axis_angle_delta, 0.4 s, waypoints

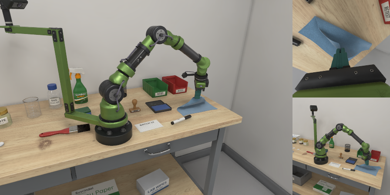R 429 -309 79, 27 7 -96, 93 25 28, 3. Camera -656 -421 521, 85 34 -40, 37 -93 1

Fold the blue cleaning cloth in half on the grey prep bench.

position: -4.0 0.5 -0.1; rotation: 0.15 -0.38 -0.91 4.7; gripper: 0.5
